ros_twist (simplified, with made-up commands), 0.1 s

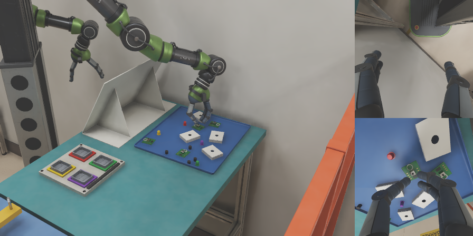R 566 -198 905, 4 -5 -100, 96 29 3, 13, tips 0 -16 145, 12 15 147, -12 15 146. L 100 220 945, 12 -1 -99, -99 9 -12, 126, tips 0 75 145, 12 -74 147, -12 -74 147. Base. Camera 248 -1503 1695, 15 85 -50, 99 -17 1

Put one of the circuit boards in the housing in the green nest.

right_twist: {linear: {x: -0.004, y: -0.006, z: -0.086}, angular: {x: 0.00, y: 0.00, z: 0.00}}
right_gripper: {position: 0.014}
right_thumb: {thumb_x: 0.000, thumb_y: 0.000, thumb_z: 0.000}
right_index: {index_x: 0.000, index_y: 0.000, index_z: 0.000}
right_middle: {middle_x: 0.000, middle_y: 0.000, middle_z: 0.000}
left_twist: {linear: {x: 0.000, y: 0.000, z: 0.000}, angular: {x: 0.00, y: 0.00, z: 0.00}}
left_gripper: {position: 0.126}
left_thumb: {thumb_x: 0.000, thumb_y: 0.000, thumb_z: 0.000}
left_index: {index_x: 0.000, index_y: 0.000, index_z: 0.000}
left_middle: {middle_x: 0.000, middle_y: 0.000, middle_z: 0.000}
cmd_vel: {linear: {x: 0.000, y: 0.000}, angular: {z: 0.00}}
